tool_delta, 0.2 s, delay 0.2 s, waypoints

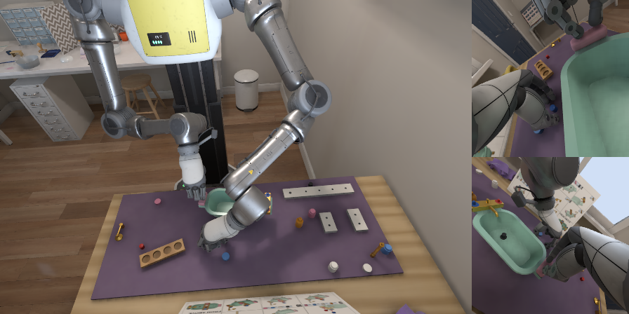R -145 655 469, 0 100 0, 15 0 -99, 1, tips 16 38 134, 17 63 135, 7 47 80, -11 44 71. L -102 755 348, -5 100 -1, 97 5 23, 31, tips 15 -27 134, 26 -74 135, 7 -75 135, -11 -44 72. Base. Camera 780, -4 72 69, 100 5 0

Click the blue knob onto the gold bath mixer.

R500500500500500499500t500500500i500500501m500500501r500501500 L500500501499500499490t501495500i500505500m500505500r500500500 B500500500
